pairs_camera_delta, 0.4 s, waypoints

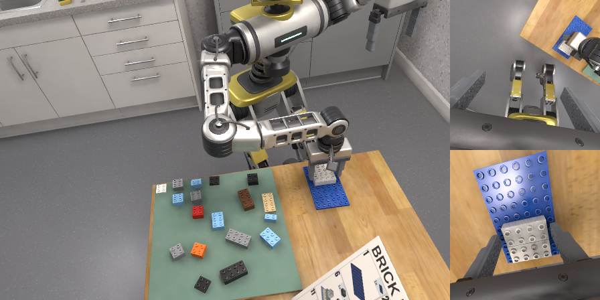R 298 70 968, 13 68 72, -99 14 4, 71. L 406 -273 794, 12 68 72, -91 37 -19, 110. Base. Camera 823, -13 -68 -72

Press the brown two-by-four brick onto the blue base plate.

R: position x=-66 y=-9 z=-33 rotation rx=+0.2 ry=-0.2 rz=-0.3 grip=-19 | L: position x=+0 y=+0 z=+0 rotation rx=+0.1 ry=-0.2 rz=-0.2 | base forward=+0 left=+0 turn_left=+0.0
